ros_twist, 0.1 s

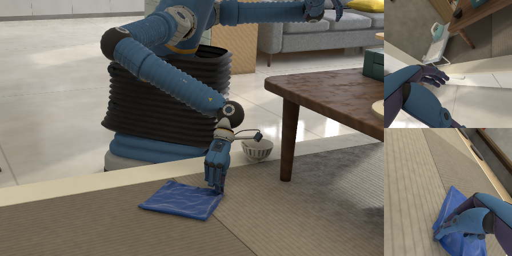R 562 -994 17, 0 -2 -100, -11 -99 2, 0, tips 16 26 144, 16 42 142, 6 37 75, -8 33 60. L 703 -28 426, 0 0 -100, -100 0 0, 116, tips 15 27 139, 23 -111 142, 6 -111 142, -10 -112 137. Camera 992 -2520 749, -31 90 -32, 94 33 2

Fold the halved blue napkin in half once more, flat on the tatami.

right_twist: {linear: {x: -0.001, y: -0.010, z: 0.000}, angular: {x: -0.03, y: -0.02, z: 0.00}}
right_gripper: {position: 0.000}
right_thumb: {thumb_x: 0.000, thumb_y: 0.000, thumb_z: 0.000}
right_index: {index_x: 0.000, index_y: 0.000, index_z: 0.000}
right_middle: {middle_x: 0.000, middle_y: 0.000, middle_z: 0.000}
right_ring: {ring_x: -0.010, ring_y: 0.012, ring_z: -0.005}
left_twist: {linear: {x: 0.000, y: 0.000, z: 0.000}, angular: {x: 0.00, y: 0.00, z: 0.00}}
left_gripper: {position: 0.116}
left_thumb: {thumb_x: 0.000, thumb_y: 0.000, thumb_z: 0.000}
left_index: {index_x: 0.000, index_y: 0.000, index_z: 0.000}
left_middle: {middle_x: 0.000, middle_y: 0.000, middle_z: 0.000}
left_ring: {ring_x: 0.000, ring_y: 0.000, ring_z: 0.000}
